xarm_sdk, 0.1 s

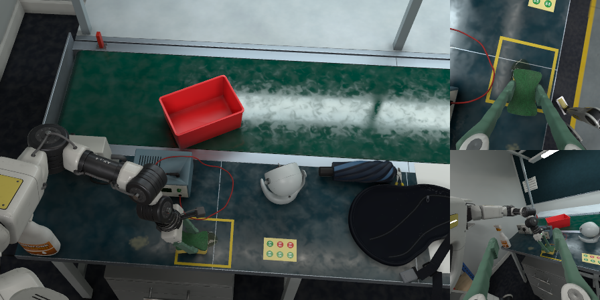R 406 -149 368, 20 98 -7, 97 -21 -12, 124. L 572 171 28, 25 -23 -94, -67 -74 0, 42. Camera 270 -341 1557, 33 39 -86, 76 -65 -1
right.set_servo_cartesian([406.3, -148.8, 367.9, -120.7, -82.1, 18.9])
right.set_gripper_position(850)
left.set_servo_cartesian([571.7, 170.6, 27.9, -179.9, -19.9, -42.4])
left.set_gripper_position(289)

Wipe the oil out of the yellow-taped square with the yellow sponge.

right.set_servo_cartesian([406.4, -149.2, 367.8, -120.5, -82.1, 18.7])
left.set_servo_cartesian([591.3, 150.5, 23.9, -179.8, -20.1, -42.4])
left.set_gripper_position(272)
